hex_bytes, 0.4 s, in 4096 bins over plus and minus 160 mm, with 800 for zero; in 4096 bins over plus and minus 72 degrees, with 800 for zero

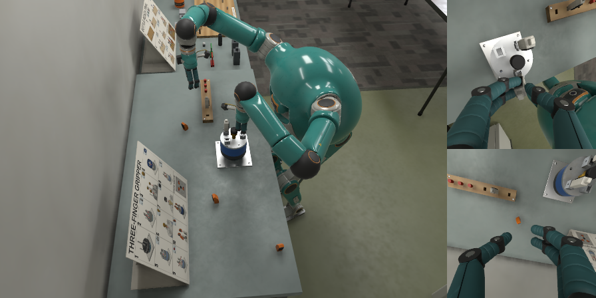R -128 872 1083, 1 100 1, 34 0 -94, 31, tips 0 -25 145, 12 23 146, -12 23 146. L 79 951 922, 3 95 30, 27 -30 92, 8, tips 0 13 145, 12 -9 145, -12 -15 146. Base. Camera 1153, 0 77 64, 100 0 0

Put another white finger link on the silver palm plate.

9528E5BAE8067FD7E1C248008008008008008008008008007F57C885480582080CFFF800800800800800800800800800800800800
